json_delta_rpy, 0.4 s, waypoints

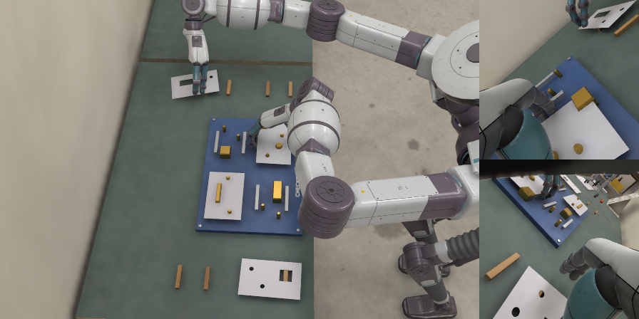R 953 -342 908, 15 2 -99, -19 98 0, 119, tips 21 -14 152, 30 130 154, 5 130 155. L 674 -71 887, 0 11 -99, -100 1 0, 108, tips 21 5 153, 30 -124 154, 6 -123 154. Base. Camera 652 1089 2342, 7 -60 -80, -100 -7 -4

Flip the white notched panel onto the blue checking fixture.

{"right": {"position": {"x": -1.4, "y": -0.1, "z": 2.8}, "rotation": {"roll": -0.3, "pitch": -9.0, "yaw": 0.0}, "thumb": {"thumb_x": 0.0, "thumb_y": 0.8, "thumb_z": 0.4}, "index": {"index_x": 0.0, "index_y": 0.0, "index_z": 0.1}, "middle": {"middle_x": 0.0, "middle_y": 0.2, "middle_z": 0.0}}, "left": {"position": {"x": -0.3, "y": 19.6, "z": 34.5}, "rotation": {"roll": -0.5, "pitch": 0.1, "yaw": 6.5}, "grip": 1.00, "thumb": {"thumb_x": -0.1, "thumb_y": 7.4, "thumb_z": -1.0}, "index": {"index_x": 0.0, "index_y": -6.3, "index_z": 0.0}, "middle": {"middle_x": 0.0, "middle_y": -8.0, "middle_z": 0.0}}, "base": {"forward": 0.0, "left": 0.1, "turn_left": 0.0}}
